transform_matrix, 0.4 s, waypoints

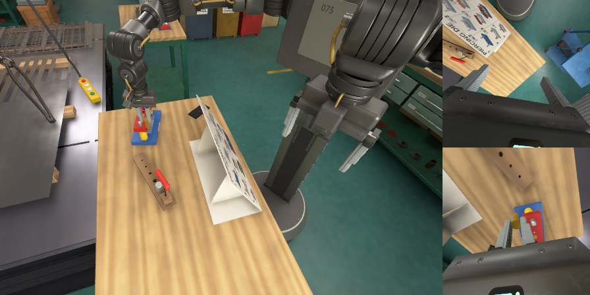R 534 -469 1032, 0 0 -100, 72 -69 1, 19. L 510 132 1336, -1 0 -100, 0 100 0, 110. Base. Camera 844 169 1635, -52 -40 -76, -67 74 6
right matrix: 0.691 0.723 0.004 0.534 0.723 -0.691 -0.004 -0.469 0.000 0.006 -1.000 1.032; gripper: 0.019
left matrix: -1.000 -0.003 -0.006 0.510 -0.003 1.000 -0.001 0.132 0.006 -0.001 -1.000 1.336; gripper: 0.110
base: 0.000 0.000 0.000

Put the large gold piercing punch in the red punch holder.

right matrix: 0.692 0.722 0.002 0.456 0.722 -0.692 -0.003 -0.606 -0.001 0.004 -1.000 1.028; gripper: 0.013
left matrix: -1.000 -0.003 -0.005 0.510 -0.003 1.000 -0.001 0.132 0.005 -0.001 -1.000 1.336
